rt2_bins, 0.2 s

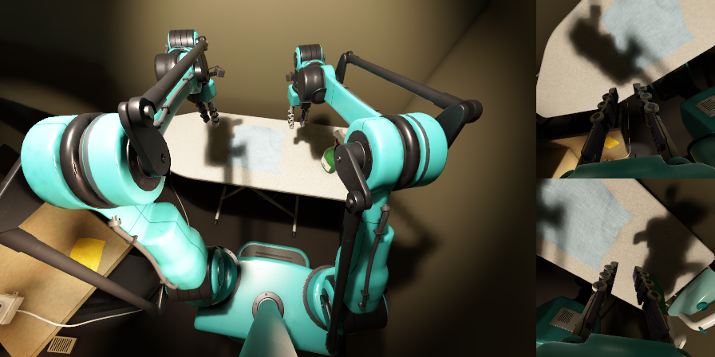R 596 -12 1064, -1 0 -100, 38 -92 0, 31. L 516 291 1118, -1 0 -100, -38 -93 0, 31. Camera 37 11 1699, 44 7 -90, 16 -99 0

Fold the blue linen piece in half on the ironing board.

0 151 142 112 129 129 174 186 167 118 106 129 128 83 186
